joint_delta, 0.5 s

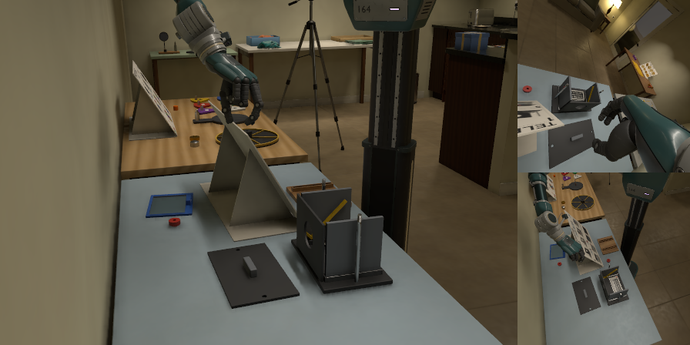R joints 91 60 -111 104 121 -45 -74, 482 -150 318, 14 4 -99, -9 100 3, 33, tips 15 23 124, 24 71 125, 7 71 125, -10 40 66, -21 39 60. Torso joints 903. Base. Camera 1371 460 575, -80 -50 -33, -53 85 -2

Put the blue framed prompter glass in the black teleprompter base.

R461623490458560352243501t500500500i500500500m500499500r500500500l499500500 T499 B500500500
